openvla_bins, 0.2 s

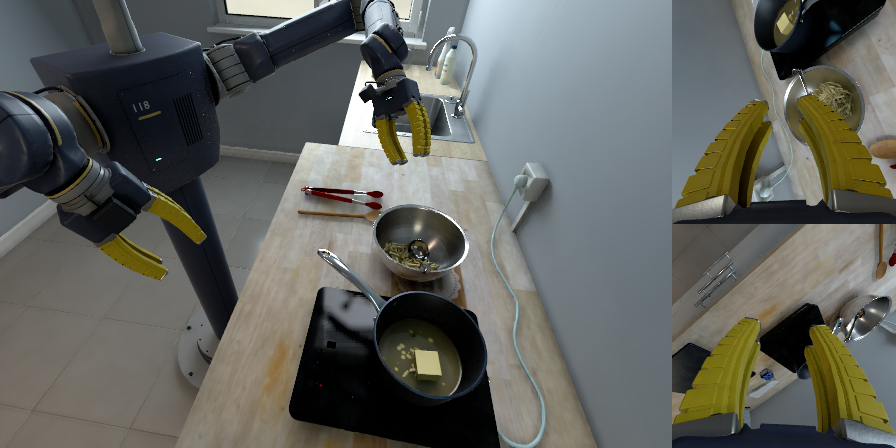R -254 42 502, 34 55 76, 68 -70 21, 57. L 159 -141 669, 23 97 -2, -72 19 67, 33. Camera 675, 4 -72 -69

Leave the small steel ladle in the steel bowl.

done
